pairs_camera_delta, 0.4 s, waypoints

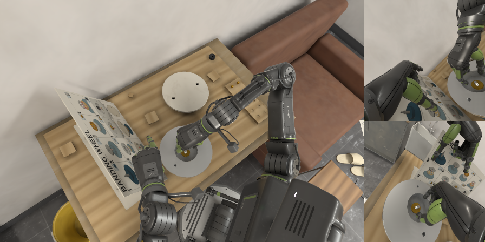R 19 102 793, -11 41 91, -91 33 -26, 27, tips 15 17 124, 15 76 125, 6 43 74, -10 40 66, -21 39 59. L -91 109 675, -17 -2 98, 20 98 5, 71, tips 15 12 123, 15 -104 124, 6 -43 74, -10 -40 67, -21 -39 60. Base. Camera 904, 8 -40 -91

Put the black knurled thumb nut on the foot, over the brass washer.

R: position x=+2 y=-9 z=-14 rotation rx=+0.0 ry=-0.1 rz=-0.1 grip=+1 thumb thumb_x=+0 thumb_y=+0 thumb_z=+0 index index_x=+0 index_y=+0 index_z=+0 middle middle_x=+0 middle_y=+0 middle_z=+0 ring ring_x=+0 ring_y=+0 ring_z=+0 little little_x=+0 little_y=+0 little_z=+0 | L: position x=+0 y=+0 z=+0 grip=-1 thumb thumb_x=+1 thumb_y=+0 thumb_z=+0 index index_x=+0 index_y=-2 index_z=+0 middle middle_x=+0 middle_y=+0 middle_z=+0 ring ring_x=+0 ring_y=+0 ring_z=+0 little little_x=+0 little_y=+0 little_z=+0 | base forward=+0 left=+0 turn_left=+0.0
